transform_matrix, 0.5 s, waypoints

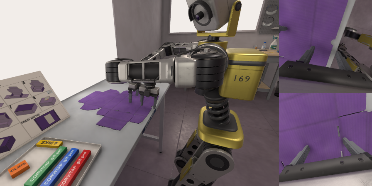R 483 -141 16, 14 1 -99, 6 -100 0, 110. L 335 -51 29, 7 1 -100, -100 -6 -7, 70. Base. Camera 49 643 438, 41 -82 -40, -90 -43 -3
right matrix: 0.989 0.064 0.136 0.483 0.063 -0.998 0.009 -0.141 0.136 0.000 -0.991 0.016; gripper: 0.110
left matrix: 0.061 -0.996 0.072 0.335 -0.998 -0.060 0.012 -0.051 -0.008 -0.072 -0.997 0.029; gripper: 0.070
base: 0.000 0.000 0.000

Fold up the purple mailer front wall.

right matrix: 0.989 0.063 0.136 0.491 0.063 -0.998 0.010 -0.118 0.137 -0.001 -0.991 0.007
left matrix: 0.061 -0.996 0.068 0.341 -0.998 -0.060 0.013 -0.037 -0.009 -0.069 -0.998 0.028
